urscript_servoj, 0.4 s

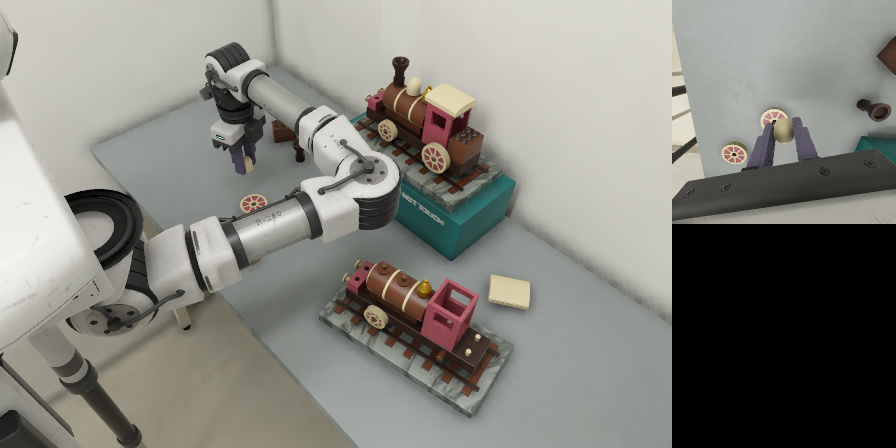R joints 17 93 -84 116 -85 94 -16, 570 287 95, 0 0 -100, 90 44 0, 25. Torso joints 605. Base. Camera 240 -483 813, 39 54 -74, 81 -59 0
servoj([0.2984, 1.6232, -1.4600, 2.0284, -1.4784, 1.6478, -0.2853])
rq_move(197)
set_torso([0.605])
set_base([0.000, 0.000, 0.0000])

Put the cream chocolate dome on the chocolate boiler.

servoj([0.5861, 1.6348, -1.3893, 2.1781, -1.4152, 1.6843, -0.3835])
rq_move(217)
